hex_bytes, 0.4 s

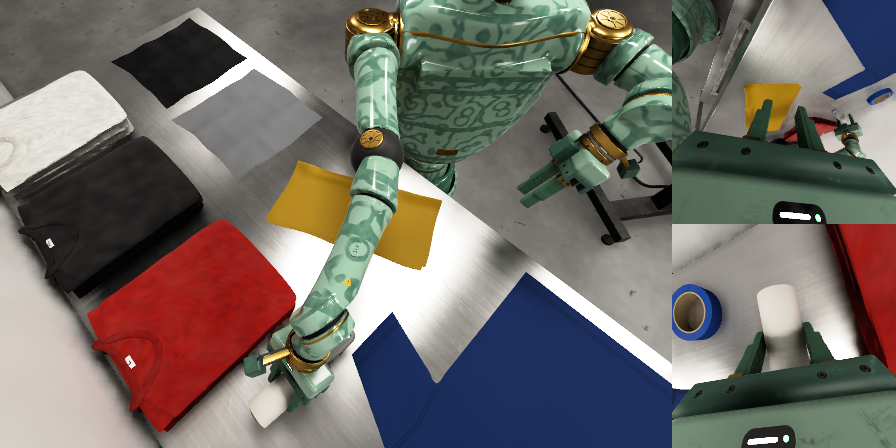R -91 666 10, -34 85 -41, -63 11 77, 51. L 364 547 343, -52 84 -16, -27 -34 -90, 33. Camera 727, 0 89 45, 100 0 0

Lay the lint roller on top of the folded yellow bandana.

96F7E249182F7F57B4A458007FF7FF800800800B2E
